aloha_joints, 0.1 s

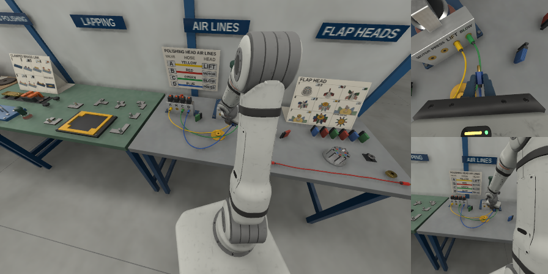R joints 14 21 120 -50 24 84, 550 -191 106, 28 -39 -88, -81 -59 0, 16. Torso joints 495. Base. Head -15 48. Camera 0 130 665, 65 -17 -74, -25 -97 0
[0.238, 0.363, 2.098, -0.866, 0.425, 1.461, 0.15, 0.495, 0.000, 0.000, 0.000, -0.257, 0.837]

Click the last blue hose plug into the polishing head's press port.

[0.244, 0.436, 1.991, -0.756, 0.369, 1.201, 0.00, 0.495, 0.000, 0.000, 0.000, -0.257, 0.837]
